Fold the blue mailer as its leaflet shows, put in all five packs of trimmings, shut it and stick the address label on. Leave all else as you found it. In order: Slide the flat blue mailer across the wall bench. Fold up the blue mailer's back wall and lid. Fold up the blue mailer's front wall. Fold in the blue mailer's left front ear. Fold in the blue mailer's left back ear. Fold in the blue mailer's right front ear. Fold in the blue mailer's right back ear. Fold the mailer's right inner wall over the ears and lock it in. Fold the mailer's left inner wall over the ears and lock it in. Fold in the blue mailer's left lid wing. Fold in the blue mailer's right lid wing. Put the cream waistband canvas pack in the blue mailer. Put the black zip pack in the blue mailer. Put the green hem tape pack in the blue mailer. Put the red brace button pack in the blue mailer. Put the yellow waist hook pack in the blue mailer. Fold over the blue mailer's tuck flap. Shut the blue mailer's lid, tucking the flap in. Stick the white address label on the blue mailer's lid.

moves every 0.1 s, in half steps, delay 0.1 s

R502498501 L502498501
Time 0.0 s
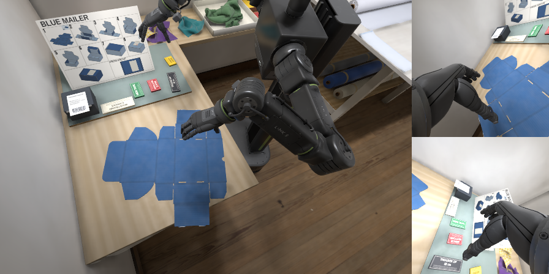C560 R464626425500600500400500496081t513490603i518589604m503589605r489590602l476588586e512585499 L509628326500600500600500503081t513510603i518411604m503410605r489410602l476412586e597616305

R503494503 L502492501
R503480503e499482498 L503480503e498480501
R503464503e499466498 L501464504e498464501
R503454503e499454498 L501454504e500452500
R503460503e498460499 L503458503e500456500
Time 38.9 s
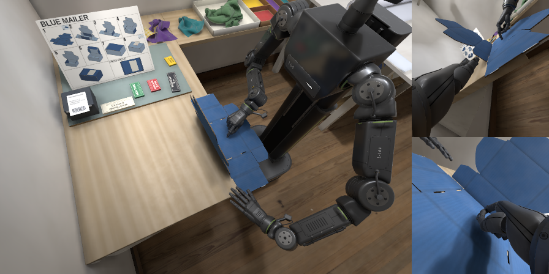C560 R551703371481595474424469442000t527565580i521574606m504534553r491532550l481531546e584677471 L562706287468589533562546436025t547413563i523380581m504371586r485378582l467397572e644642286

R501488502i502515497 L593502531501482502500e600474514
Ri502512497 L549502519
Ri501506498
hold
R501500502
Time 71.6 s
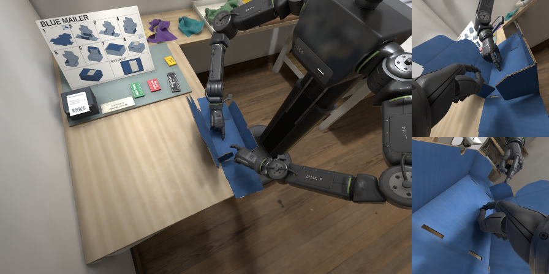C560 R534703372497599489523490403000t527565580i524592602m504534553r491532550l481531546e535630465 L553684330477595520571531437000t528435580i525406601m505466554r492468549l482469546e628603279

Li500501501
Li500501501
L500498500
hold
hold
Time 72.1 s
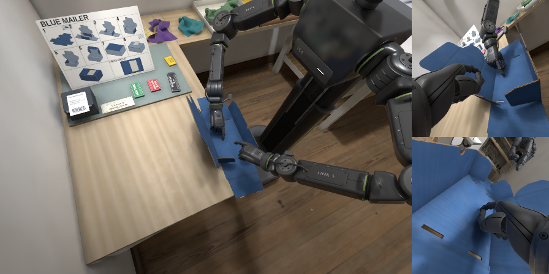C560 R534703372497599489523490403000t527565580i524592602m504534553r491532550l481531546e535630465 L554676329477595521571531437000t528435580i524408602m505466554r492468549l482469546e630595278

hold
hold
L500498500
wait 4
Lt499508509i499500500m500501506r500501502
Lt496529522i497501501m499498525r500503514l501504505
Lt492553526i495503502m499477545r498487543l501500527
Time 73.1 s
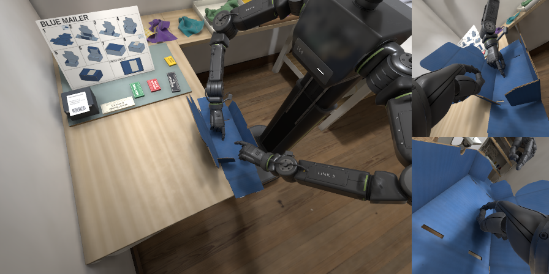C560 R534703372497599489523490403000t527565580i524592602m504534553r491532550l481531546e535630465 L554676329477595521571531437000t527438585i523408602m505467557r492469551l482469546e630595278

Ri497479505 Lt489558516i495504502m499450543r497458550l497476544
Lt488548503i497502501m499453525r497444535l493444534
Lt492530496r499454511
Lm500484500r501479500
Lr500490499l501490496
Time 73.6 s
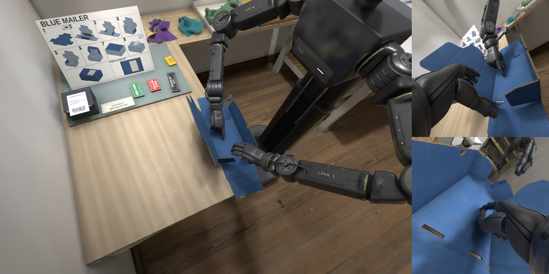C560 R534703372497599489523490403000t527565580i524593602m504534553r491532550l481531546e535630465 L554676329477595521571531437080t514507604i518410604m503418606r489416603l476421590e630595278

Ri498479504 Ll500493496
Lr500497499
hold
Ri498479504
hold
hold
hold
hold
hold
hold
hold
hold
hold
hold
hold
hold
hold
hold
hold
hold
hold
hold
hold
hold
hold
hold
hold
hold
Ri498479504
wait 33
R501482518509502502500 L498496521491502490500t500493502i499506502m500502500r500503500l500502501
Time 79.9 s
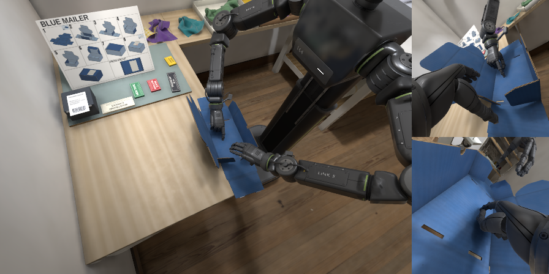C560 R534703372497599489523490403000t527565580i524592602m504534553r491532550l481531546e535630465 L554676329477595521571531437081t513511603i518410604m504411605r490410602l476413586e630595278

R502452527506504500500 L498492536482504482500i499507502m500505500r500505500l500504502
R499448525i499481504 L500492534482504482500i500506501r500505500
R501462516i501503500 Lt500498500m500504500r500504500
Ri502516497 L504496507t500494501m499500500
Ri501516496 Lt499500500m500502500
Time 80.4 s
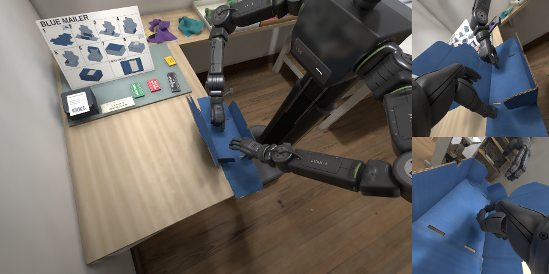C560 R534696376497600491521492403000t527565580i523576606m504534553r491532550l481531546e534627470 L554675334486598513572519433074t513504605i518418606m504416605r490416602l477419589e620586279

Ri501512497 Lt500501500m500501500
Ri500506498
hold
R501500502 Le490494503
Le489492503
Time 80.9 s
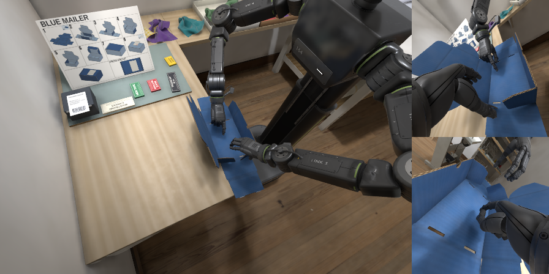C560 R534696376497600492522493403000t527565580i524592602m504534553r491532550l481531546e534627470 L554675333486598513572519433074t513504605i518418605m503417605r490417602l477419589e620585280

Le487490504
R503492510498502499500e501500498 L500498508497502497500t500498500i500503500m500504500r500504500l500503501e490500503
R503470539489508493500e506478548 L501494525488504489500t500497500i500505500m500505500r500505500e502524499
R505448572482512489500 L502488541479506479500t500493500i500508500m500508500r500508500l500505502e498534501
R507434592478512488500 L507486558471510467500t500490500i500510500m500511500r500510500l500505501e477532507
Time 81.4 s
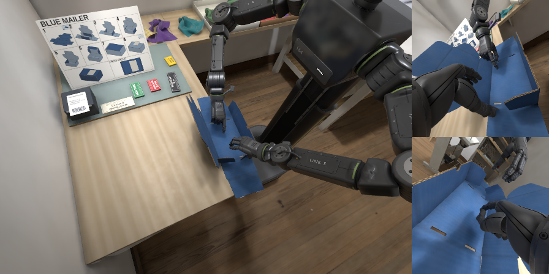C560 R534693379499599489519489402000t527565580i524592602m504534553r491532550l481531546e535626473 L552674334485598511573518434067t513501605i518422606m503421605r490421602l477424591e619585280

R513432598479508492500 L520486575467516453500t500491500i500511500m500512500l499508500
R523438598479508494500 L527484582471520450500t500491500i500511500m500512500r500510500l500510500
R537450595484512496500 L510490568473512464500t500492500i500505500m500505500l500503499
R558466591487518498500 L497512561479508479500t500491500i500505500m500505500l500504500
R576480588491524498500 L492534557488504489500t500498499i500504499r500505500
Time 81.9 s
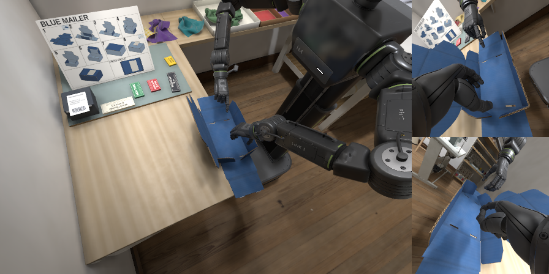C560 R538681398502597475510475404000t527565580i524592602m504534553r491532550l481531546e542614496 L554672346511599489568484429039t513488605i518436606m503436605r490435602l477434592e608588284

R582488580493524498500 L493550546i500501500m500501500r500501500l500501500
R581490574493524498500 L493558533t500499500i500501500m500501500r500502500l500501500
R576498565496522499500 L496562522t500488498i500505499m500503499
R571510556496520499500e571488548 L498562515t500498500i500501500m500501500
R565522551498518499500e567498536 L498564509t499500500
